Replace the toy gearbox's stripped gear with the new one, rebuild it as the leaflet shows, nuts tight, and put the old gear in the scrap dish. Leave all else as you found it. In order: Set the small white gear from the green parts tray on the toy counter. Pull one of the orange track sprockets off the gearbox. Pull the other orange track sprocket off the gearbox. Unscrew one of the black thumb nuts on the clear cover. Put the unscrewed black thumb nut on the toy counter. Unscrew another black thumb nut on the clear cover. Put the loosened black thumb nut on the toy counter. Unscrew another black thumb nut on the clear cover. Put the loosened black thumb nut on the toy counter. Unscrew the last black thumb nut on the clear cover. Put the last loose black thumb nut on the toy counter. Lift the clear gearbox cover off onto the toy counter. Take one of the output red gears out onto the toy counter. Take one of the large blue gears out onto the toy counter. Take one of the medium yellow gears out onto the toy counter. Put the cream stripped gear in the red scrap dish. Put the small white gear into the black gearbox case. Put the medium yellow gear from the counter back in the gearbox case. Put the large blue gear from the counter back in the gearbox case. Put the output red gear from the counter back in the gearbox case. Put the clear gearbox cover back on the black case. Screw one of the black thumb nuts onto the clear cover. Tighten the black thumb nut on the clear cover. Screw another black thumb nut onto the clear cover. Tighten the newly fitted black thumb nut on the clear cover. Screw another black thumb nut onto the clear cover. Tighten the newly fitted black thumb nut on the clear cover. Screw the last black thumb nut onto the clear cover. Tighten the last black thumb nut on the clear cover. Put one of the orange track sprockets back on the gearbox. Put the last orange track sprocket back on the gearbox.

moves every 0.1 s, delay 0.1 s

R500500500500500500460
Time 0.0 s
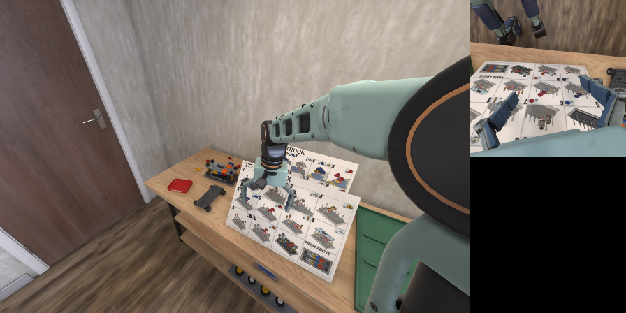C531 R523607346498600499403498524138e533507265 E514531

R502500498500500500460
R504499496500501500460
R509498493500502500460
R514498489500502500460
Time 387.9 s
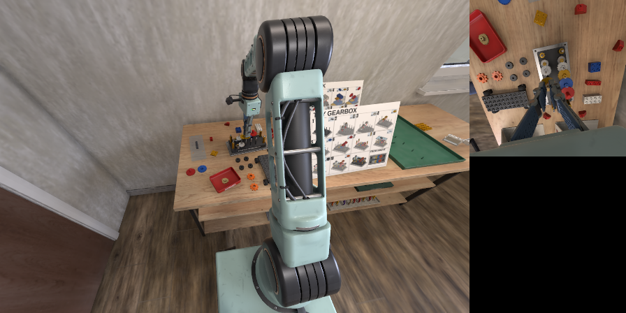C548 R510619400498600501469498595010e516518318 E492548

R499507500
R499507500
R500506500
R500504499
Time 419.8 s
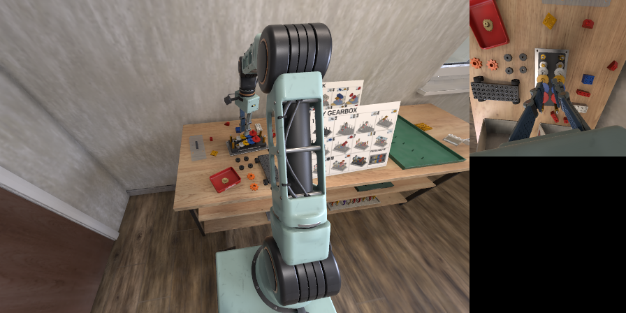C548 R506617403498600501443498582022e518520320 E492548

R470500501500483500500
R470501500500483501500
R471502500500483501500
R471503501500483500500
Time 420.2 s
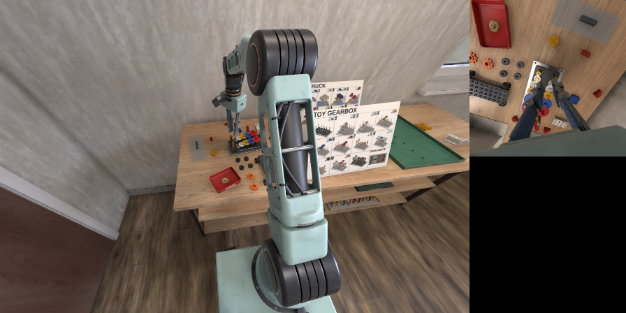C548 R492617403497600500423498564022e514522322 E492548

R470504502500483500500
R472504502500484500500
R473504502500484500500
R473506501500483500500
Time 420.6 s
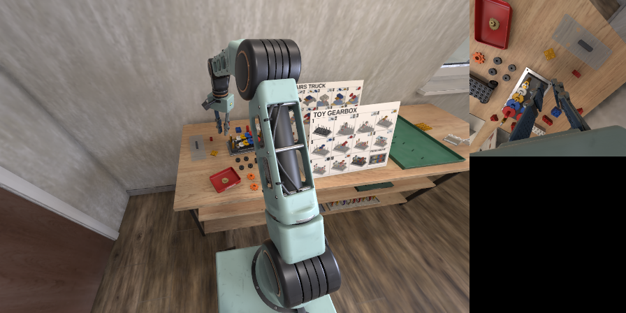C548 R480619403498600499410499543022e509525324 E492548

R472507501500483501500
R471507502500483501500
R470507503500483500500
R470508502500483500500
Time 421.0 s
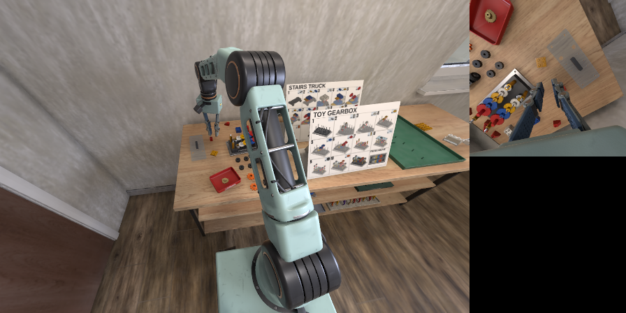C548 R467622404498600498402498518022e505530328 E492548

R470509501500483500500
R469510501501483501500
R467512500501483500500
R469515499500485500500
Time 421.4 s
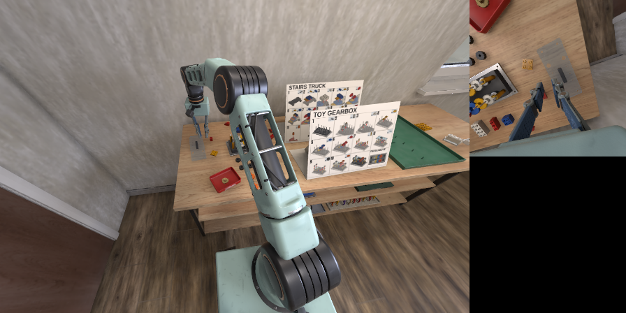C548 R454626404498600498400498491022e499537331 E492548

R473518498500487500500
R484519499500492501500
R494519500501497501500
R500516500
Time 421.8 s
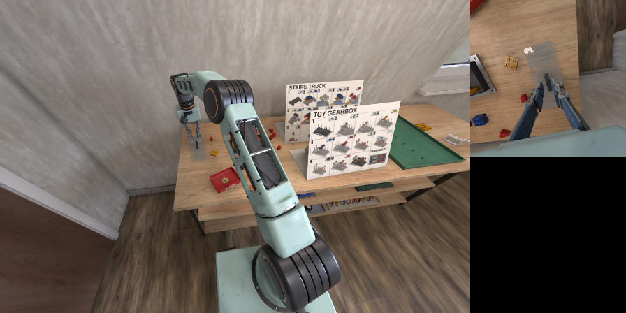C548 R445634404499600498403498475022e492545334 E492548

R500510500
R500505500500500500500
R500504500
R500505500
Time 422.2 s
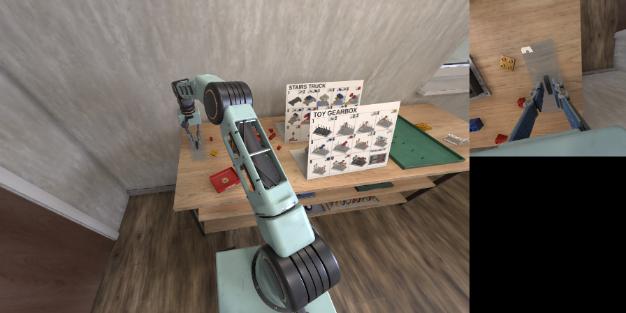C548 R445638404499600498403498475022e492546334 E492548

R501506500
R500505500
R500504500
hold
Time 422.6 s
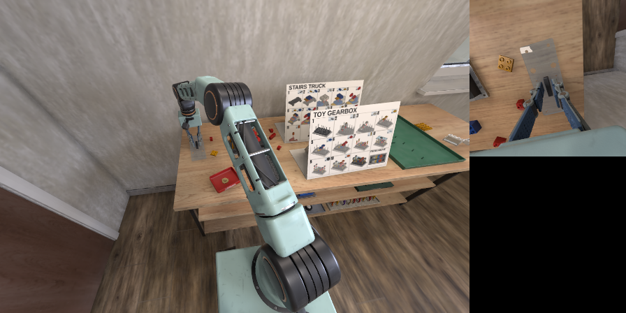C548 R445640404499600498403498475022e492547335 E492548

hold
hold
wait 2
R500500500500500500478
hold
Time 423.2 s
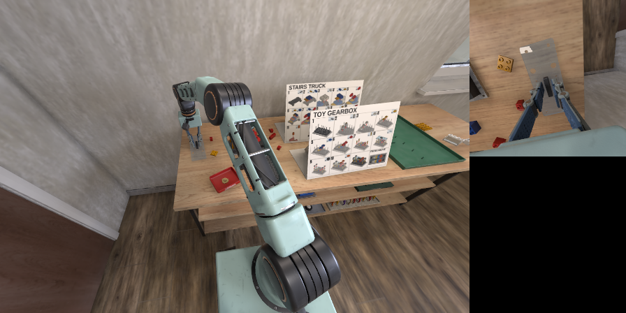C548 R445641404499600498403498475022e492547335 E492548

hold
hold
hold
hold
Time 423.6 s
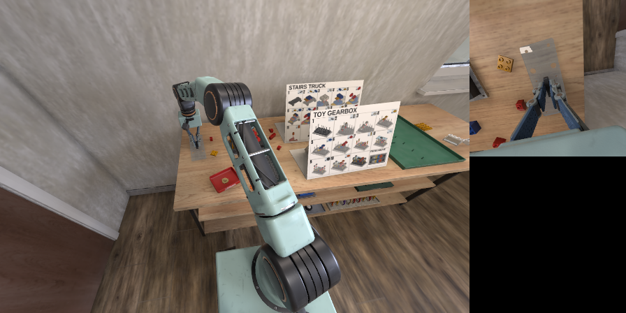C548 R445641404499600498403498475011e492547335 E492548

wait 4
R500496500
R500491500
R500484500
R501478500500499500500
R505470500500496500500
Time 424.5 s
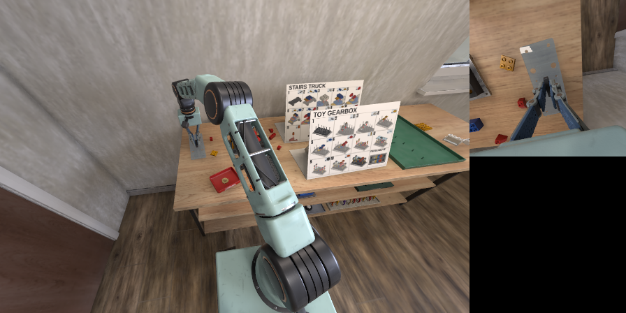C548 R445637404499600498403498475011e492545334 E492548

R511467500499493500500
R519471501499489500500
R525477502500485500500
R526483502500484500500
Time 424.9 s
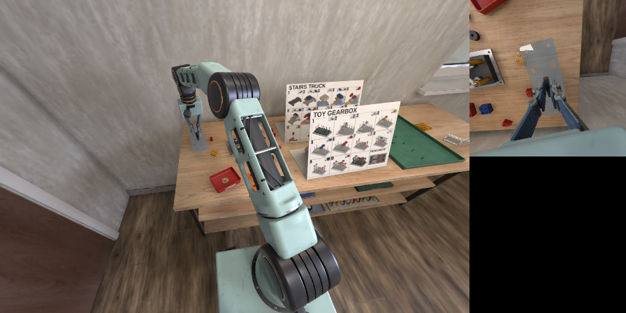C548 R450624404499600498407498464011e496540332 E492548

R526488502500484500500
R526493502500484499500
R525494501500483500500
R524495500499483500500
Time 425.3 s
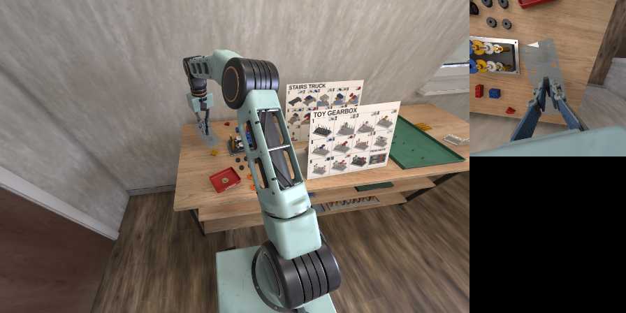C548 R462618405500600498418498442011e504533330 E492548

R525495500499483499500
R524496500500484500500
R524497500500484500500
R525498500500483500500
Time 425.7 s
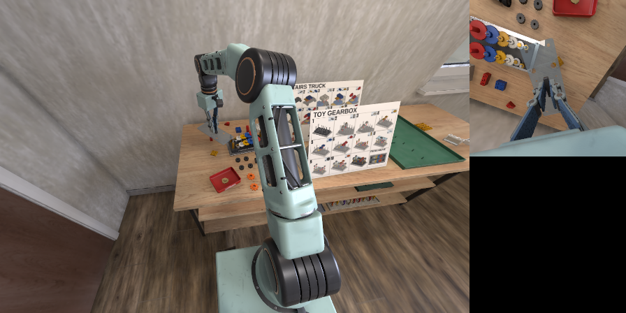C548 R473616405500600498436498423011e512530329 E492548

R523498501500483500500
R523497500500484500500
R523498499499484499500
R523498500500484499500e518497498
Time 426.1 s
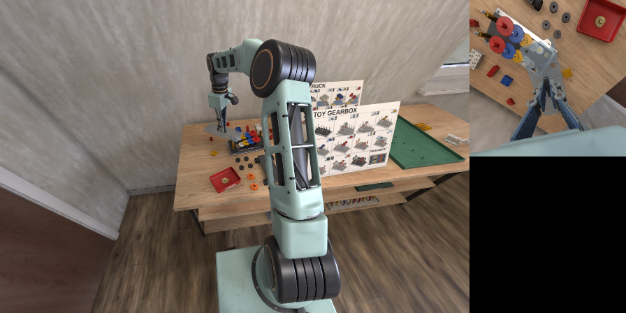C548 R484615405500600498458498409011e518527328 E492548

R524498500500483500500
R525498501500483500500
R524498501500483500500
R524499500500484500500
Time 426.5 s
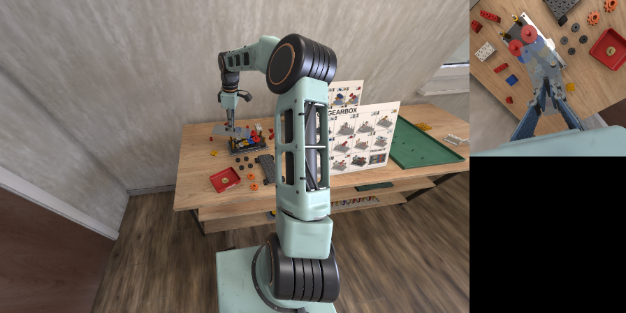C548 R494614405502600498483498402011e526526327 E492548

R525499500500484500500
R524501501500484500500
R522502502500485500500
R520503501500488500500
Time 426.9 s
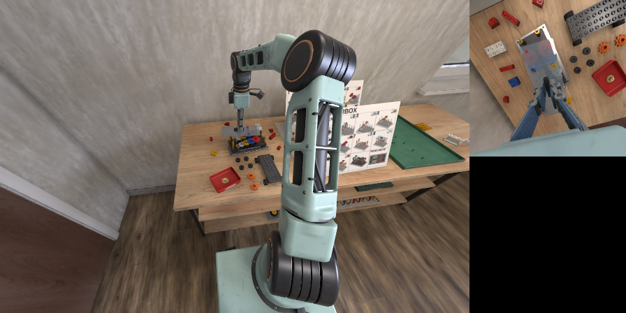C548 R505614405502600499508498400011e532525325 E492548

R516502500500490499500
R511501500500493499500
R507501501500496500500
R504502501
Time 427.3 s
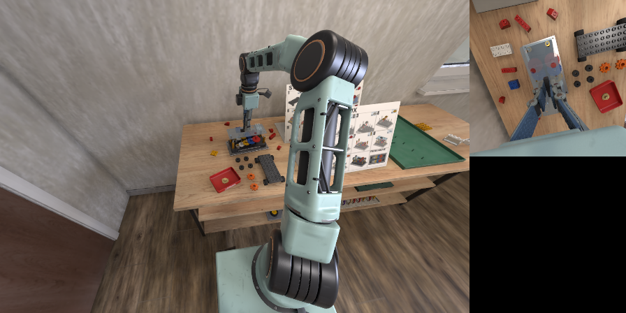C548 R513615406503600499524498403011e536525325 E492548

R501502500
R500504500
R500505500
R500505500
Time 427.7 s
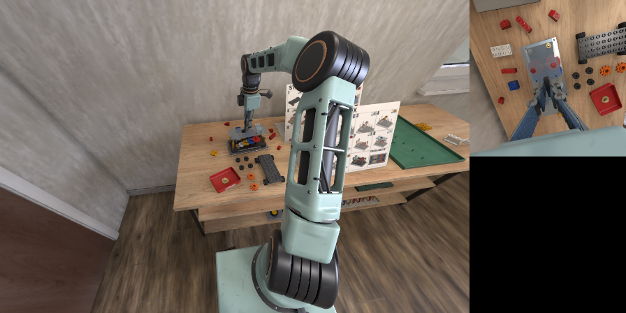C548 R514617406502600499525498403011e537525325 E492548

R500505500
R500504500
R501502500
R501501500
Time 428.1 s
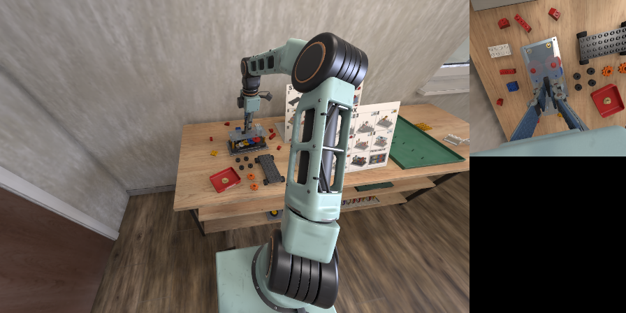C548 R514619406502600499525498403011e537526326 E492548

hold
hold
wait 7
R500500499
R500501499
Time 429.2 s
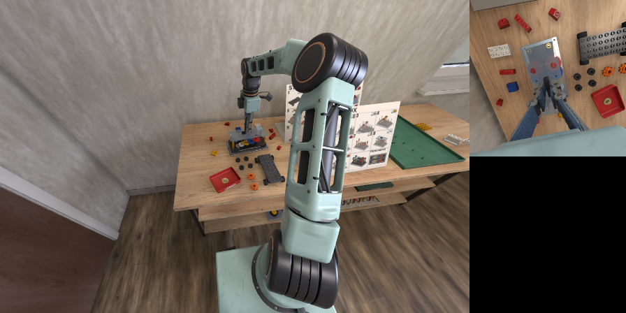C548 R514619406502600499525498403011e537526326 E492548

R500502500
R500502500
R500502500
hold
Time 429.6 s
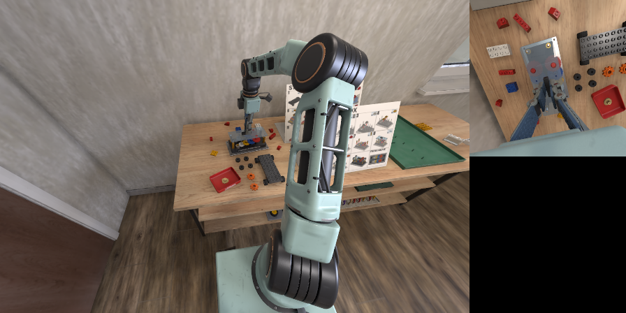C548 R514620406502600499525498403011e537526326 E492548

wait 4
R500500500
R500501500
R499502500
R499502500
R500502500
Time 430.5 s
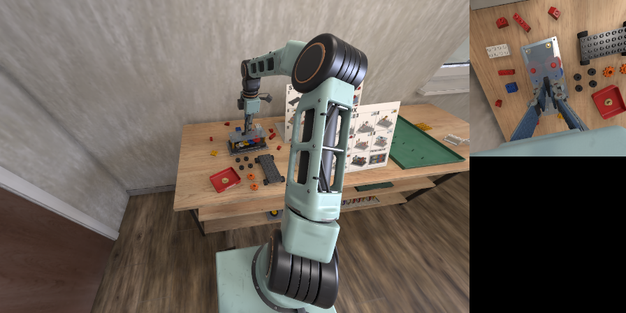C548 R514621406502600499525498403011e537526326 E492548

hold
R499502500
hold
hold
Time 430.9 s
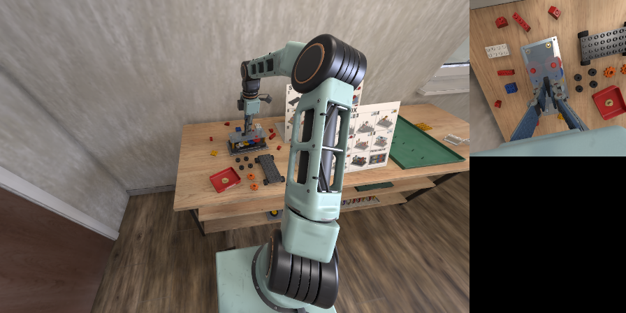C548 R514621406502600499525498403011e537526326 E492548

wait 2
R500500500
R500501500
R500502500
R500502500
R500502500
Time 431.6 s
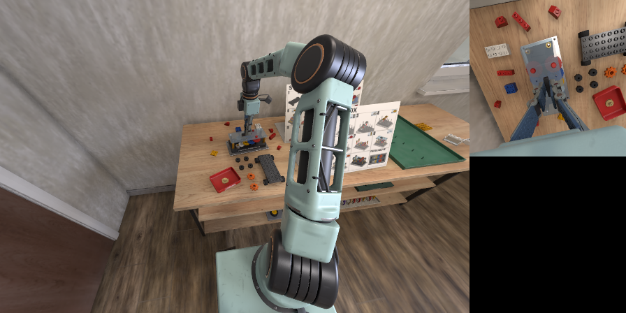C548 R514622406502600499525498403011e537526326 E492548

R500503500
R500503500
R500502500
R500501499
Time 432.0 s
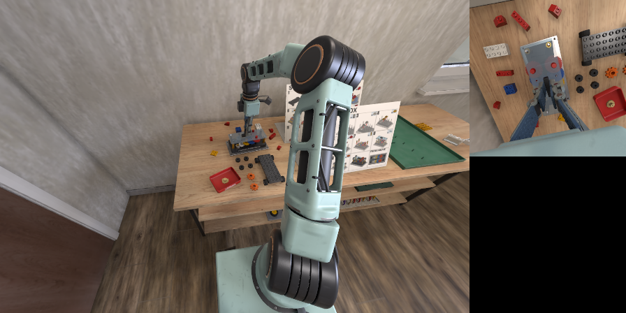C548 R514623406502600499525498403011e537527327 E492548

R500501499
hold
R500501500
hold
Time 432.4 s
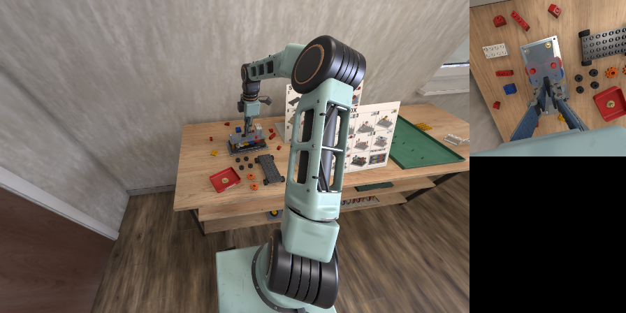C548 R514624406502600499525498403011e538527327 E492548

hold
hold
R500502500500499500514
R500502500500499500510
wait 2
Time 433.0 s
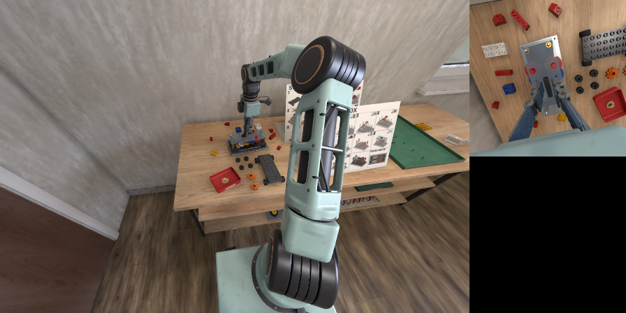C548 R514624406502600499526498403021e538527327 E492548

hold
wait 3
R500496500
R500492500
R500487500
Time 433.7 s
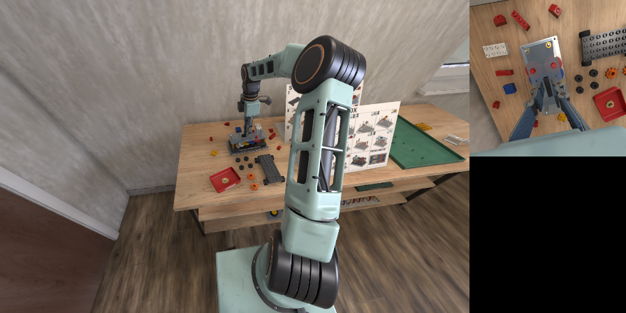C548 R514623406502600499526498403021e538527327 E492548

R500484498
R496487487
R492494477
R494498483
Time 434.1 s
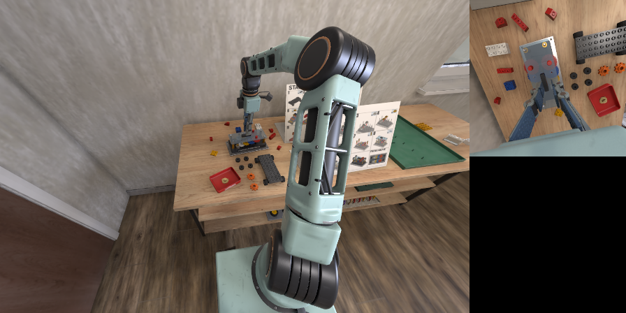C548 R513617402502600499526499403021e537523323 E492548

hold
hold
hold
hold
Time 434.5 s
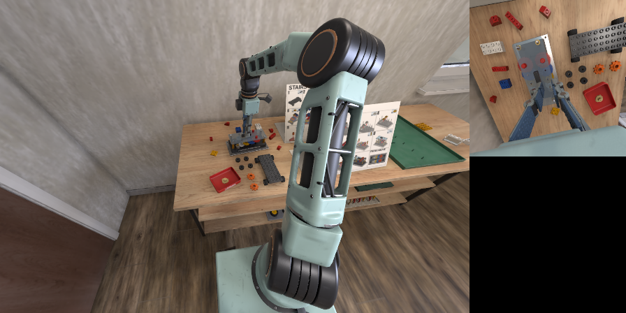C548 R512617399502600499526499403021e537521320 E492548

hold
R493500485500501500512
R486500470
R483502465
R484508467
